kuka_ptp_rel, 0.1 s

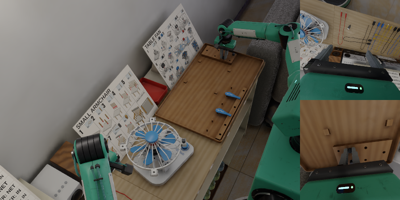R joints 76 74 -98 59 -82 70 -106, 530 -744 39, 0 0 -100, 100 0 0, 13. L joints 106 56 -76 100 105 -115 49, 537 333 429, 0 0 -100, 0 100 0, 110. Torso joints 605. Base. Camera 140 598 1322, 37 -53 -76, -87 -47 -10

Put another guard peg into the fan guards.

R: PTP_REL {A1 0.37, A2 0.19, A3 0.15, A4 0.13, A5 -0.19, A6 0.47, A7 0.00}
R: GRIP(0.3)
